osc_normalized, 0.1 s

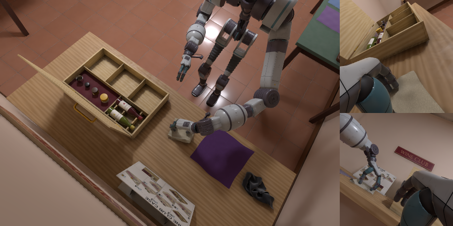R 522 -117 854, 74 19 -64, 62 16 77, 60, tips 21 18 153, 30 98 155, 6 98 155. L 835 110 842, 0 -1 -100, -32 95 -1, 63, tips 21 -17 153, 30 -100 154, 6 -100 155. Base. Camera 1326 247 2197, -36 -18 -91, -60 80 8

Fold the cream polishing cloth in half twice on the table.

[0.000, 0.000, 0.000, 0.000, 0.000, 0.000, -0.01, 0.000, 0.000, 0.000, 0.000, 0.000, 0.000, 0.000, 0.000, 0.000, -0.011, -0.008, -0.001, -0.004, -0.001, 0.051, -0.05, 0.000, 0.000, 0.000, 0.000, 0.000, 0.000, 0.000, 0.000, 0.000, 0.000, 0.000, 0.000]
